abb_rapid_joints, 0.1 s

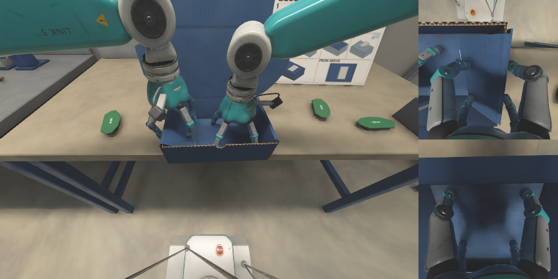R joints 72 23 -95 83 76 -64 -59, 419 -66 812, 0 0 -100, -73 69 0, 126, tips 0 -73 123, 73 0 123, 0 73 123, -73 0 123. L joints 55 26 -66 93 -120 89 -151, 411 85 859, 0 0 -100, -73 68 0, 81, tips 0 47 123, 47 0 123, 0 -47 123, -48 0 123. Torso joints 520. Base. Head 0 50. Camera 151 0 1109, 64 0 -77, 0 -100 0
T_ROB_R: MoveAbsJ [72.1,23.4,-94.7,83.0,76.1,-64.4,-58.6], vmax, fine, tool0;
T_ROB_R: g_MoveTo 126.1;
T_ROB_R: Set_thumb [0.0,-72.6,122.9];
T_ROB_R: Set_index [72.6,0.0,122.6];
T_ROB_R: Set_middle [0.0,72.6,123.1];
T_ROB_R: Set_ring [-72.9,0.0,123.2];
T_ROB_L: MoveAbsJ [55.2,26.3,-66.4,92.9,-119.8,89.4,-150.6], vmax, fine, tool0;
T_ROB_L: g_MoveTo 80.7;
T_ROB_L: Set_thumb [0.0,47.0,123.1];
T_ROB_L: Set_index [47.0,0.0,123.4];
T_ROB_L: Set_middle [0.0,-47.1,123.4];
T_ROB_L: Set_ring [-48.1,0.0,123.1];
Set_torso [519.6];
Set_base [0.0,0.0,0.0];
Set_head [0.0,50.1];

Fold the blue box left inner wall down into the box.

T_ROB_R: MoveAbsJ [71.3,22.9,-95.2,82.0,75.5,-63.5,-58.9], vmax, fine, tool0;
T_ROB_R: g_MoveTo 117.2;
T_ROB_R: Set_thumb [0.0,-67.4,124.7];
T_ROB_R: Set_index [60.0,0.0,127.1];
T_ROB_R: Set_middle [0.0,63.9,126.1];
T_ROB_R: Set_ring [-71.0,0.0,124.0];
T_ROB_L: MoveAbsJ [55.3,26.2,-66.4,92.5,-119.8,89.3,-150.8], vmax, fine, tool0;
T_ROB_L: g_MoveTo 83.5;
T_ROB_L: Set_thumb [0.0,48.5,123.0];
T_ROB_L: Set_index [56.3,0.0,122.9];
T_ROB_L: Set_middle [0.0,-48.1,123.4];
T_ROB_L: Set_ring [-49.1,0.0,123.1];
